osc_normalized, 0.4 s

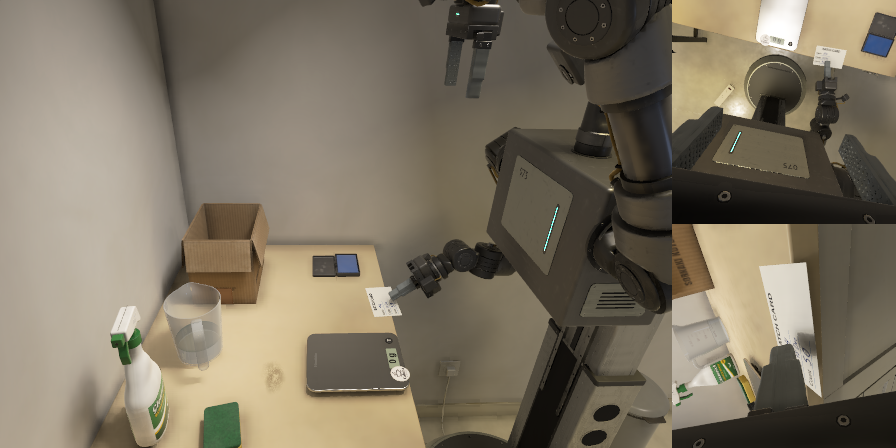R 348 -182 927, 84 14 -52, -52 -8 -85, 0. L 318 -5 1512, 0 0 -100, 0 -100 0, 110. Camera 574 720 1623, -6 -88 -47, -100 5 3

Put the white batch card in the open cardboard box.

[-0.199, 0.000, -0.067, 0.059, -0.490, -0.095, 0.64, 0.000, 0.000, 0.000, 0.000, 0.000, 0.000, -1.00]
